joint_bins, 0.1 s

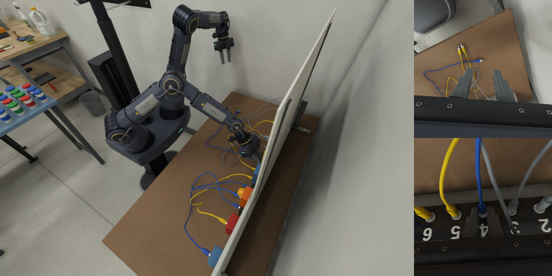R joints -49 73 -38 71 -11 19 47, 661 69 888, 64 -1 -77, 1 100 0, 12. L joints -30 23 -119 96 -146 -83 58, 235 518 1083, 25 -14 -96, 50 86 0, 34. Torso joints 513. Base. Camera 753 -469 1652, -39 53 -76, 85 53 -6

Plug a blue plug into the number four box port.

128 128 128 128 128 128 128 59 128 128 128 128 128 128 128 80 128 128 128 128
